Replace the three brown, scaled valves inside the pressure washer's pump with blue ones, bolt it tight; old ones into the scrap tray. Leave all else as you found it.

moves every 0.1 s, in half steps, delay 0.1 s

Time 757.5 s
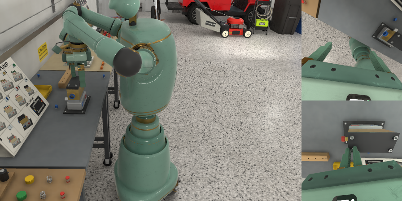C530 R404646562502600501534500406009e395574632 L434617488500600501470499595110e486577440

R502500500500440500500
R502500500500472500500
hold
hold
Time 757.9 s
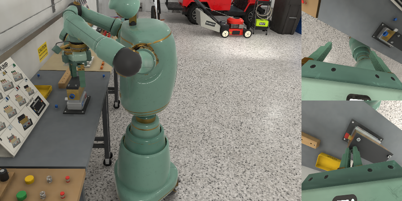C530 R404646562502600502570500428009e396573631 L434617489500600501470499595110e486577440

R500498500500500500500
hold
R502498502
R502496502
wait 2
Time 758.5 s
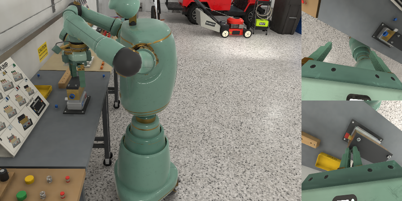C530 R404645562502600502570500428009e396573631 L434617489500600501470499595110e486577440

R502498500
hold
R500496500
hold
R500496500
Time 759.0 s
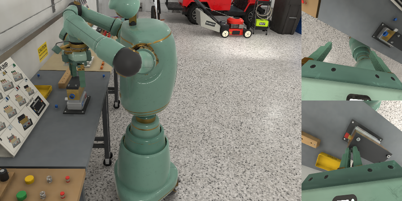C530 R404645562502600502570500428009e396573631 L434617489500600501470499595110e486577440

hold
hold
R500498502
hold
R502498500
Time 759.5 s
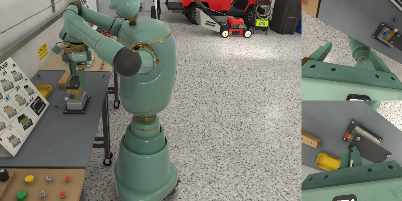C530 R404645562502600502570500428009e396573631 L434617489500600501470499595110e486577440

R502498500
hold
hold
hold
R500496500500500500490
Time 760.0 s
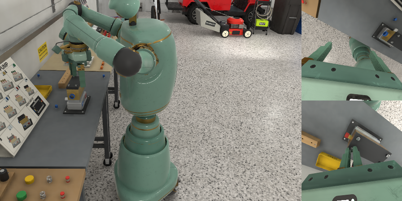C530 R404644562502600502570500428009e396572631 L434617489500600501470499595110e486577440

R502490500
R502484500
R500476500
R500468500
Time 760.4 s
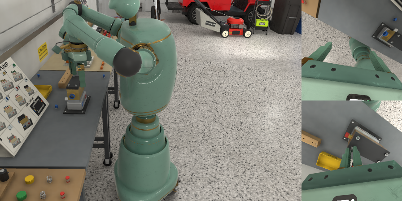C530 R404642562502600502570500428008e396571631 L434617489500600501470499595110e486577440

R500464502
R500458502
R502454502
R502454502
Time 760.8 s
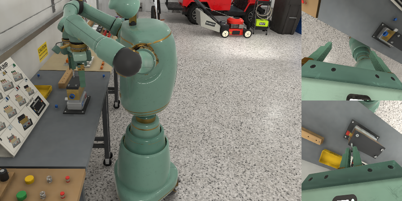C530 R404633562502600502570500428008e398567633 L434617489500600501470499595110e486577440

R502456502
R500460502
R500466502
R500474500
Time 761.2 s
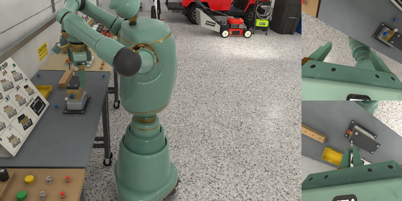C530 R404624562502600502570500428008e401563634 L434617489500600501470499595110e486577440

R502482500
R502490500
hold
hold
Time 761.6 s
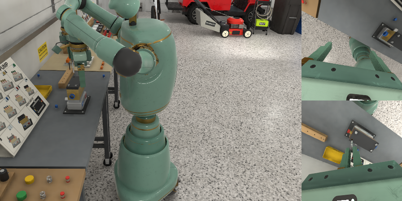C530 R404621562502600502570500428008e402561634 L434617489500600501470499595110e486577440

hold
hold
hold
R500500502
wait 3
R499498504500506500500
R495500507500512500500
R490500514500520500500
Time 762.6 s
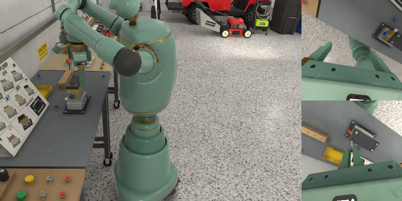C530 R404621563502600502567500426008e402561634 L434617489500600501470499595110e486577440

R487500519500528500500
R484500521500534500500
R484502523500536500500
R484502523500536500500
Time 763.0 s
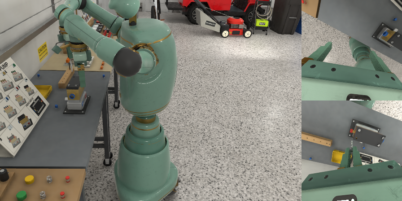C530 R400622567503600502549500413008e402561638 L434617489500600501470499595110e486577440

R482502522500536500500
R482502522500536500500
R484502523500534502500
R486500523500534502500
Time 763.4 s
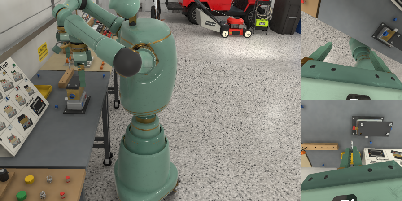C530 R396622572503600501524500403008e402563643 L434617489500600501470499595110e486577440

R484500523500536500500
R484502523500536500500
R484502523500536500500
R484502523500536500500
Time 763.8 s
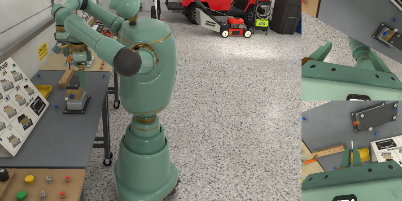C530 R393623577503600500496500400008e402564648 L434617489500600501470499595110e486577440

R484502521500536500500
R484504521500534500500
R484506521500534500500
R486510523500536500500
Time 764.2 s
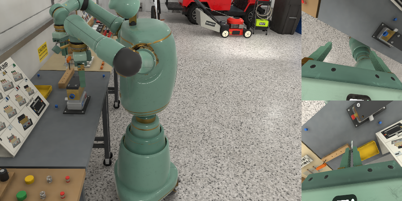C530 R389624582503600499470500405008e403565653 L434617489500600501470499595110e486577440

R486512523500536500500
R486514521500536500500
R484516521500536500500e503506516
R486518521500536500500
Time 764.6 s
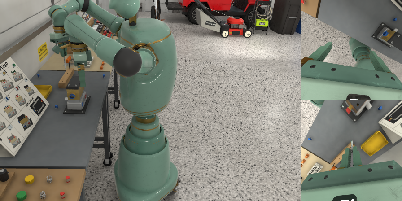C530 R386627587503600498444500417008e403568657 L434617489500600501470499595110e486577440

R486520521500534502500
R486520521500534500500
R484520521500536500500
R484520521500536500500
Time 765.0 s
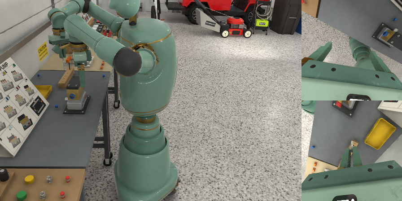C530 R382631591502600497424500435008e404570660 L434617489500600501470499595110e486576440

R486520521500536500500
R484518521500536500500
R483518519500534502500
R483518519500534502500
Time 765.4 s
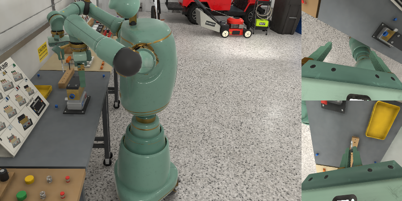C530 R378636596502600497409500458008e404574664 L434617489500600501470499595110e486576440

R483520519500536500500
R485520517500536500500
R487522517500534500500
R490526514500528500500
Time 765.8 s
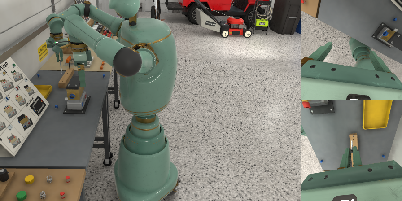C530 R375640600501600497401500484008e404577667 L434617489500600501470499595110e486576440

R494530511500520500500
R497534507
R499536504
R501528504
